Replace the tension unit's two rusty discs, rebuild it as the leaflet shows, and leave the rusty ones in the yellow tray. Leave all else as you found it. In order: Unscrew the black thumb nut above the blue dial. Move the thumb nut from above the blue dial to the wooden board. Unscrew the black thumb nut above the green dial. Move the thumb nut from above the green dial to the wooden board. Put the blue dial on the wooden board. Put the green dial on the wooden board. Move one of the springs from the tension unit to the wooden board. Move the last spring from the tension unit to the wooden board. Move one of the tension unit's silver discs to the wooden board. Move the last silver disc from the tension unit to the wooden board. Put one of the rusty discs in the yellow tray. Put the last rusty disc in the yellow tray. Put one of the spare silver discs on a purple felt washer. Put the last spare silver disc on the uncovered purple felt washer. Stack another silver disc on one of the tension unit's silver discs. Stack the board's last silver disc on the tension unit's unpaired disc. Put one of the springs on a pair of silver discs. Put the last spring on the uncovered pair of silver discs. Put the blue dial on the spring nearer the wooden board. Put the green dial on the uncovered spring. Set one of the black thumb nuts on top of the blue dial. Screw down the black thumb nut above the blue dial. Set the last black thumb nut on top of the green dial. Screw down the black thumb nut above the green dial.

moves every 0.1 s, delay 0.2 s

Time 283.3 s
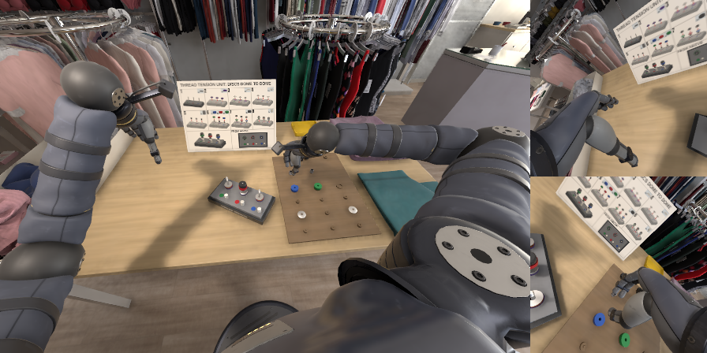C548 R523613354500600500476500597027t515526624i524568625m507567625r490540566l478539560e610559313 L425581344500600500547500412096t515512623i521394624m504394625r487393622l472396602e407585269

R466495475
R469495476
R473497479
R478501483
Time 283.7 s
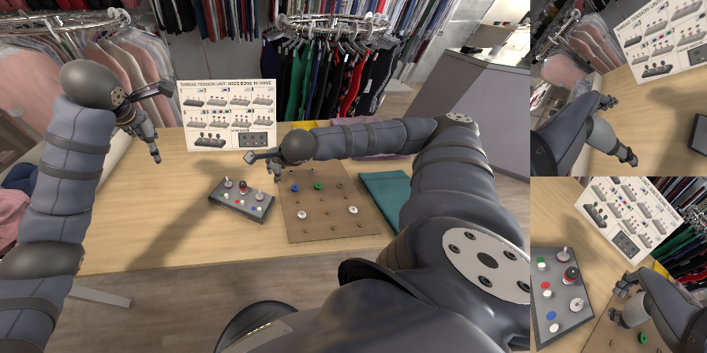C548 R507610343500600500476500597027t515526624i524568625m507567625r490540566l478539560e596559325 L425580344500600500547500412096t515512623i521394624m504394625r487393622l472396602e408585269

R483506487t500497500i500503500m500503500
R488511491
R493514495t500496500i500504500m500505500
R497516498t500497500
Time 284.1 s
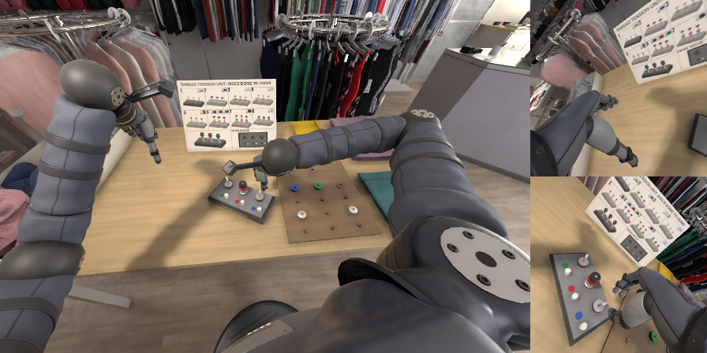C548 R498612336500600500476500597030t515524624i524570625m507569625r490540566l478539560e584561332 L425580344500600500547500412096t515512623i521394624m504394625r487393622l472396602e408585269

R499516499t500496500i500503500m500504500
R499516500e498504500
R500515500t500497500i500502500m500502500
R500511500
